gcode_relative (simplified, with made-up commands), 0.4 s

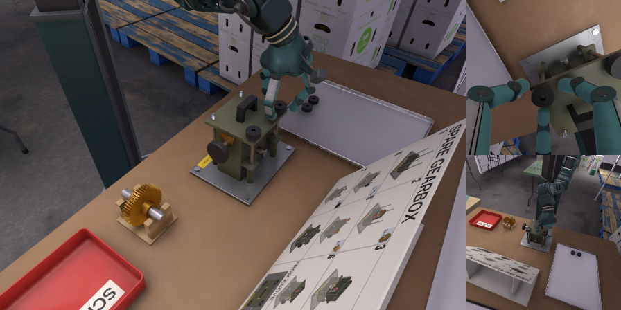R 331 -359 162, -1 1 -100, -98 19 1, 47, tips 0 -31 153, 28 16 153, -27 16 153. Base. Camera 120 -893 571, 14 69 -70, 98 -19 1

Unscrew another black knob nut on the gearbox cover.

G91 G1 X0.1 Y-0.3 Z0.6 A-0.3 B-0.3 C-31.3 S46.7
